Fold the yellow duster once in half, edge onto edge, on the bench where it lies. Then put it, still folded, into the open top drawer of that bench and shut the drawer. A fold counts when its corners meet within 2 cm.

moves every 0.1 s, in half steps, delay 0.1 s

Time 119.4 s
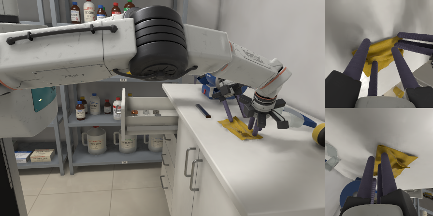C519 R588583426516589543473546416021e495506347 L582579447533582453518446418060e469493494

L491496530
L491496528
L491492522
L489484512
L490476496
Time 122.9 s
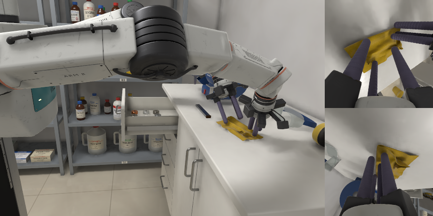C519 R588583426516589543473546416020e496506347 L575579441533581453518445419060e466487495

L472498501
L474498501
L474500501
L476494503
L478490503
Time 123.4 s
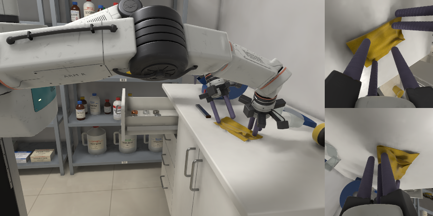C519 R588583426516589543473546416020e496506347 L567579442533581452518445419060e462481499

L486484501
L498476500
L514470501
L524468499
L524474499
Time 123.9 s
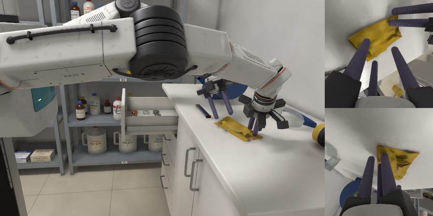C519 R588583426516589543473546416021e496506347 L567574443533581453518445419060e460479499

L518482501
L508490500
hold
hold
R496496496
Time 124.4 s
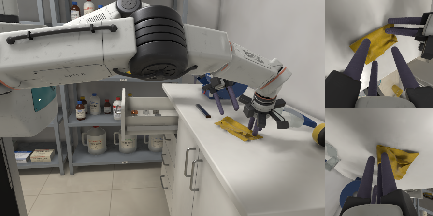C519 R588583426516589543473546416021e496506347 L571571443533582453518445418060e462480497

R496490492
R497482484 L498500500502504500500
R495474476500500498509 L498500500506508498500
R495474470 L498502500510514498500
R494478466500500500516e499500478 L498504500516520501504
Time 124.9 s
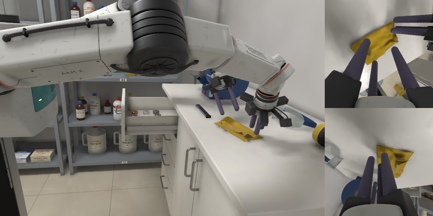C519 R588579422517589543473546416021e495503344 L571571443531583454514448416060e462480497

R494480462e499502474 L498508502518524501500
R494480464 L498510500520526501500
R493482474 L498510502522526501500
R495488482 L496510502522526501505
R496494492 L496510502520526501500
